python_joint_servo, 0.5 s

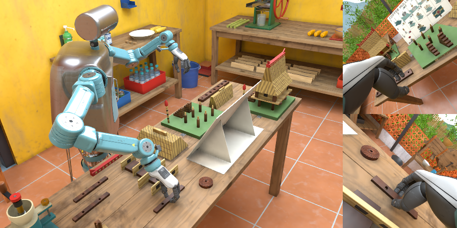R joints 104 106 -126 118 29 -51 88, 348 -559 775, 0 0 -100, 69 -73 0, 15, tips 15 29 124, 24 60 125, 6 59 125. L joints 52 47 -18 103 68 -87 -9, 547 295 936, 0 0 -100, -79 61 0, 27, tips 16 -26 124, 24 -68 126, 6 -68 125. Torso joints 232. Base. Camera 271 -1427 1641, 10 86 -50, 99 -14 -5
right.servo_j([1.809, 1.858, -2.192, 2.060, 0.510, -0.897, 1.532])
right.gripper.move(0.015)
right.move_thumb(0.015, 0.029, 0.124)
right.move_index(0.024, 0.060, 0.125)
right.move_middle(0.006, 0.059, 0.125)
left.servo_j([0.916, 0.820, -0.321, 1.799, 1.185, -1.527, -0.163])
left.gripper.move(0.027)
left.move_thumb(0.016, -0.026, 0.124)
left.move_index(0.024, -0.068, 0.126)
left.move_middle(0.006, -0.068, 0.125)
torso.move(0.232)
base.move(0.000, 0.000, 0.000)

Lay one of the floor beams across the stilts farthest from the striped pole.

right.servo_j([1.792, 1.933, -1.983, 2.195, 0.659, -1.038, 1.365])
right.gripper.move(0.000)
right.move_thumb(0.016, 0.044, 0.121)
right.move_index(0.023, 0.054, 0.123)
right.move_middle(0.006, 0.053, 0.122)
left.servo_j([0.917, 0.819, -0.322, 1.798, 1.185, -1.527, -0.162])
left.move_middle(0.006, -0.067, 0.125)
